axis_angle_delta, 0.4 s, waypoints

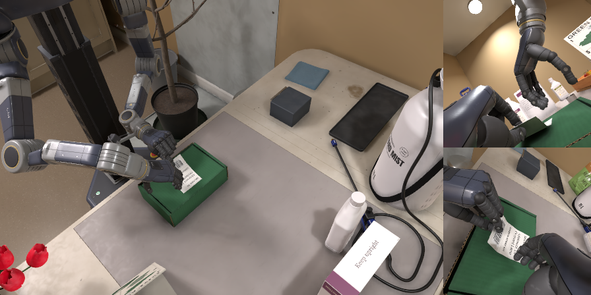R 545 -75 873, -6 -10 -99, 21 97 -11, 59, tips 15 10 125, 21 84 125, 4 84 125, -12 84 122, -27 87 109. L 490 3 859, 82 4 -57, -57 -3 -82, 0, tips 16 -43 123, 16 -53 125, 7 -45 63, -10 -43 56, -22 -42 51. Base. Camera 1121 -295 1719, -50 41 -76, 68 73 -6

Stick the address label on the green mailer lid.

right position: 0.3 4.5 -2.9; rotation: 0.48 -0.85 -0.21 0.2; gripper: 5.9; thumb: 0.0 0.0 0.0; index: 0.0 0.0 0.0; middle: 0.0 0.0 0.0; ring: 0.0 0.1 0.0; little: 0.0 0.1 0.0
left position: -0.4 0.1 -1.4; rotation: -0.01 1.00 0.00 3.5; thumb: 0.3 -1.7 -0.7; index: 0.4 1.8 -0.8; middle: 0.0 0.0 0.0; ring: 0.0 0.0 0.0; little: 0.1 0.1 0.1
base: 0.1 0.0 0.0
